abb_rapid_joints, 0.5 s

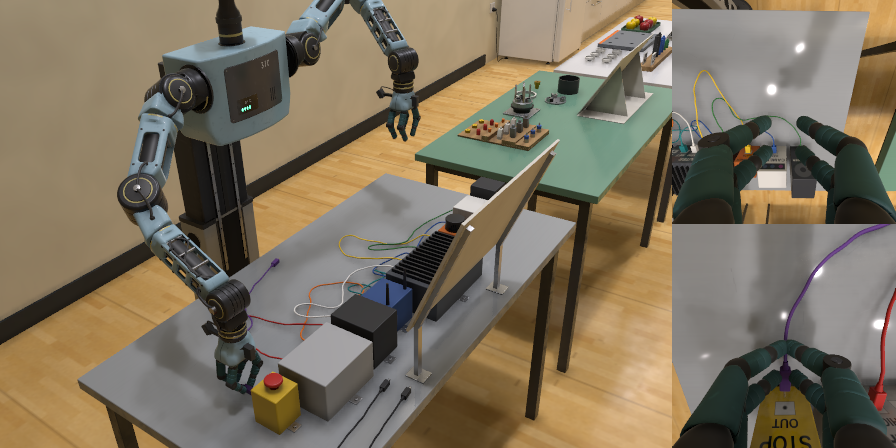R joints 31 52 -48 58 67 -67 -92, 447 -475 49, -3 0 -100, 0 100 0, 0, tips 18 -2 131, 19 7 131, -19 12 130, -19 -10 130. L joints 12 124 -41 130 103 -50 -70, 299 419 281, 0 0 -100, -1 100 0, 25, tips 18 20 131, 19 -21 131, -19 -20 131, -19 21 131. Torso joints 864. Base. Camera 1325 -1191 1051, -55 68 -49, 79 61 -6
T_ROB_R: MoveAbsJ [31.2,52.5,-48.3,58.2,67.0,-67.3,-92.1], vmax, fine, tool0;
T_ROB_R: g_MoveTo 0.0;
T_ROB_R: Set_thumb [18.4,-2.0,130.8];
T_ROB_R: Set_index [18.6,6.9,131.4];
T_ROB_R: Set_middle [-18.6,12.3,130.1];
T_ROB_R: Set_ring [-18.6,-9.7,129.8];
T_ROB_L: MoveAbsJ [11.9,123.6,-40.6,130.4,102.6,-50.3,-69.5], vmax, fine, tool0;
T_ROB_L: g_MoveTo 24.9;
T_ROB_L: Set_thumb [18.4,20.4,131.3];
T_ROB_L: Set_index [18.6,-20.7,131.0];
T_ROB_L: Set_middle [-18.6,-20.5,131.1];
T_ROB_L: Set_ring [-18.6,20.7,130.9];
Set_torso [864.0];
Set_base [0.0,0.0,0.0];

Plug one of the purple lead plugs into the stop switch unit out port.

T_ROB_R: MoveAbsJ [34.5,49.4,-49.0,52.8,66.0,-68.6,-95.8], vmax, fine, tool0;
T_ROB_R: g_MoveTo 0.3;
T_ROB_R: Set_thumb [18.4,28.3,108.1];
T_ROB_R: Set_index [18.6,-35.8,94.1];
T_ROB_R: Set_middle [-18.6,-28.7,99.3];
T_ROB_R: Set_ring [-18.6,30.4,98.2];
T_ROB_L: Set_thumb [18.4,20.1,131.3];
T_ROB_L: Set_index [18.6,-20.2,130.9];
Set_base [0.1,0.0,0.0];
